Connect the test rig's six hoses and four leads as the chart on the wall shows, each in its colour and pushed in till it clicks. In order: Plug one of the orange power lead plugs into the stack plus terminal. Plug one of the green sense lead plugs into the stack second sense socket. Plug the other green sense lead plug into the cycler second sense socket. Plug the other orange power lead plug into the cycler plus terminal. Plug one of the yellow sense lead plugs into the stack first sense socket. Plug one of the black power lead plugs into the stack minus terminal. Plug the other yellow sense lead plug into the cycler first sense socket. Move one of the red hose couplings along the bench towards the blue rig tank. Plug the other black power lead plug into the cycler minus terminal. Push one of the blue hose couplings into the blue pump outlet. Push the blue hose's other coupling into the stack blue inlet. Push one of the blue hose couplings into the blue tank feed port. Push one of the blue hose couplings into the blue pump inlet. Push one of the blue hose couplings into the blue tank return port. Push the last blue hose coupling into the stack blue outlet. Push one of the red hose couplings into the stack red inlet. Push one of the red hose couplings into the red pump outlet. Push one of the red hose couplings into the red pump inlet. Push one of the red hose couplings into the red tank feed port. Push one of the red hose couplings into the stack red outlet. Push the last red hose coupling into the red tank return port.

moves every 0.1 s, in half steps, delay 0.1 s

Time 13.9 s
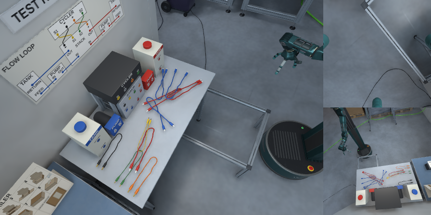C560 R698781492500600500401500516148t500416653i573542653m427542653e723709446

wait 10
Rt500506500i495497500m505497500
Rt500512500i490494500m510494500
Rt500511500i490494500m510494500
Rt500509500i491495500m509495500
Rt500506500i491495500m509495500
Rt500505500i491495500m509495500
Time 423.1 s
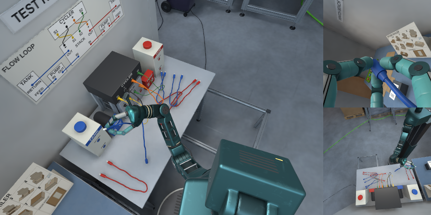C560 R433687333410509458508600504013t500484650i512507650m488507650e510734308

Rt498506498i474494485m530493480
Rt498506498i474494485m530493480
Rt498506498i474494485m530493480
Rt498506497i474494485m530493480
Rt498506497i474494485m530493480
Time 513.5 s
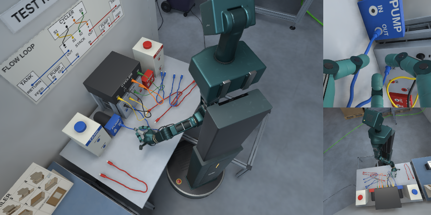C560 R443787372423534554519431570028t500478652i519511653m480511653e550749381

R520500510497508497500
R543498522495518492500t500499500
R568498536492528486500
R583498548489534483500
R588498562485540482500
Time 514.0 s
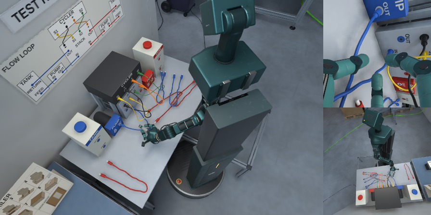C560 R454787378434541563524433570029t500477652i519511653m480511653e554748384

R584498574484542481500
R576498582481542482500
R568498587478542483500
R563498594478542485500
R561498595477540487500
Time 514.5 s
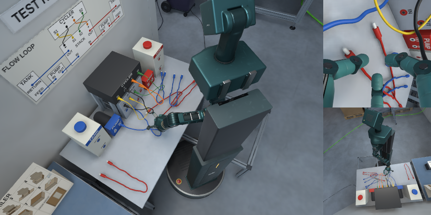C560 R475787399468562572540440570029t500477652i519511653m480511653e565746382

R556498596476538489500
R551498598478538492500
R549498604477536494500
R548500607475536497500
R545500608475534499500i501500500
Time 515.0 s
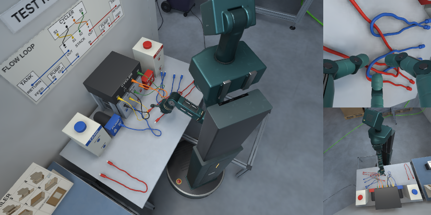C560 R490787424496579562558452565029t500477652i519511653m480511653e559747365

R544500610475532499500
R541500613476532502500
R539500615477532504500
R535500613478530507500
R530498614479528509500
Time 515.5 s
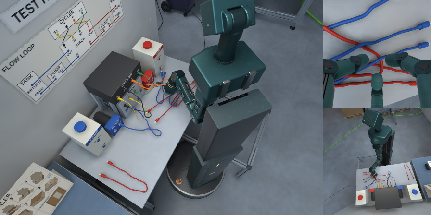C560 R501788453508591541577468555029t500477652i520512653m480511653e538750379

R521498615481526510500
R511498613483524511500
R502500610485522512500
R501500607486522514500
R512498599487524517500
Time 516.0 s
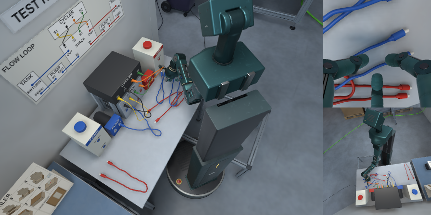C560 R501788478509596528587479545029t500477652i520512653m480511653e530744407

R529500590483526522500
R521508508494500504500 B500500500
hold
hold
hold
